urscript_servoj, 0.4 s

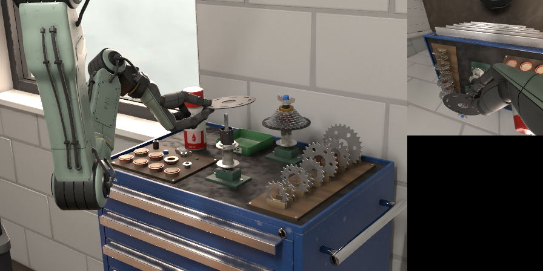R joints -58 3 122 -46 -94 -129, 492 259 196, 99 -14 -1, 0 3 -100, 0, tips 18 47 148, 30 59 149, 8 63 149, -14 52 67. Torso joints 820. Base. Camera -190 -1109 656, 42 85 -33, 89 -46 -5
servoj([-1.0199, 0.0462, 2.1251, -0.8064, -1.6394, -2.2543])
rq_move(255)
set_thumb([0.018, 0.047, 0.148])
set_index([0.030, 0.059, 0.149])
set_middle([0.008, 0.063, 0.149])
set_ring([-0.014, 0.052, 0.067])
set_torso([0.820])
set_base([0.000, 0.000, 0.0000])

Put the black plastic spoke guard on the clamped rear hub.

servoj([-1.0390, 0.0355, 2.1233, -0.8263, -1.6410, -2.2706])
set_thumb([0.016, 0.083, 0.130])
set_index([0.024, 0.038, 0.137])
set_middle([0.007, 0.054, 0.145])
